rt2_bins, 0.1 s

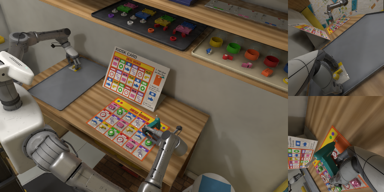R 589 -259 86, -21 98 2, 38 10 -92, 27, tips 14 21 137, 26 68 137, 9 61 127, -11 63 126. L 595 582 23, 1 0 -100, -26 96 0, 54, tips 13 -15 134, 25 -86 135, 7 -86 136, -11 -43 71. Base. Camera -26 -773 1063, 54 50 -68, 74 -67 9

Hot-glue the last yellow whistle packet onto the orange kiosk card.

0 128 128 128 128 128 128 225 130 135 125 128 128 128 128 128 128 128 128 128 128 128 127 128 128 128 148 128 126 128 128 131 128 128 130 128 128 128 128 128 128 128
